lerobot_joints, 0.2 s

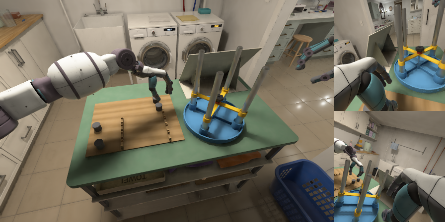R joints 67 74 -28 96 114 -61 -24, 702 -430 342, 10 38 -92, 75 57 32, 40, tips 22 28 153, 30 88 154, 6 88 154. L joints 90 44 -70 90 92 -52 4, 782 84 135, -20 -31 -93, -77 64 -4, 51, tips 21 -22 153, 30 -93 155, 5 -94 154. Torso joints 474. Base. Head 6 46. Camera 200 8 617, 69 7 -72, 10 -99 0
{"right_j1.pos": 67.2, "right_j2.pos": 73.9, "right_j3.pos": -27.7, "right_j4.pos": 96.4, "right_j5.pos": 114.3, "right_j6.pos": -61.2, "right_j7.pos": -24.0, "right_grip.pos": 34, "right_thumb_x.pos": 21.5, "right_thumb_y.pos": 27.7, "right_thumb_z.pos": 153.2, "right_index_x.pos": 30.0, "right_index_y.pos": 88.3, "right_index_z.pos": 154.3, "right_middle_x.pos": 5.7, "right_middle_y.pos": 87.9, "right_middle_z.pos": 154.3, "left_j1.pos": 89.7, "left_j2.pos": 43.7, "left_j3.pos": -70.4, "left_j4.pos": 90.1, "left_j5.pos": 91.8, "left_j6.pos": -51.9, "left_j7.pos": 4.1, "left_grip.pos": 43, "left_thumb_x.pos": 21.5, "left_thumb_y.pos": -22.4, "left_thumb_z.pos": 153.3, "left_index_x.pos": 29.6, "left_index_y.pos": -93.3, "left_index_z.pos": 154.8, "left_middle_x.pos": 5.5, "left_middle_y.pos": -93.6, "left_middle_z.pos": 154.5, "t1.pos": 474.4, "forward.pos": 0.0, "left.pos": 0.0, "turn_left.pos": 0.0, "pan.pos": 5.8, "tilt.pos": 45.8}

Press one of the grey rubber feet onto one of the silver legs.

{"right_j1.pos": 67.2, "right_j2.pos": 73.9, "right_j3.pos": -27.7, "right_j4.pos": 96.3, "right_j5.pos": 114.3, "right_j6.pos": -61.3, "right_j7.pos": -24.0, "right_grip.pos": 34, "right_thumb_x.pos": 21.5, "right_thumb_y.pos": 27.2, "right_thumb_z.pos": 153.3, "right_index_x.pos": 30.0, "right_index_y.pos": 88.3, "right_index_z.pos": 154.3, "right_middle_x.pos": 5.8, "right_middle_y.pos": 88.0, "right_middle_z.pos": 154.3, "left_j1.pos": 87.9, "left_j2.pos": 45.5, "left_j3.pos": -71.4, "left_j4.pos": 88.8, "left_j5.pos": 90.0, "left_j6.pos": -46.8, "left_j7.pos": 10.1, "left_grip.pos": 42, "left_thumb_x.pos": 21.4, "left_thumb_y.pos": -22.6, "left_thumb_z.pos": 153.3, "left_index_x.pos": 29.7, "left_index_y.pos": -92.5, "left_index_z.pos": 154.9, "left_middle_x.pos": 5.5, "left_middle_y.pos": -93.5, "left_middle_z.pos": 154.5, "t1.pos": 474.3, "forward.pos": 0.0, "left.pos": 0.0, "turn_left.pos": 0.0, "pan.pos": 5.7, "tilt.pos": 45.7}
